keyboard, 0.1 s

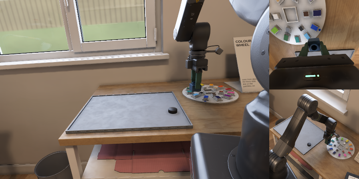R 262 230 685, 0 100 -1, 1 -1 -100, 39. Base. Camera 312, -2 32 95, 100 7 0

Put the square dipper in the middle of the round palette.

> d21 f3 w16 x8
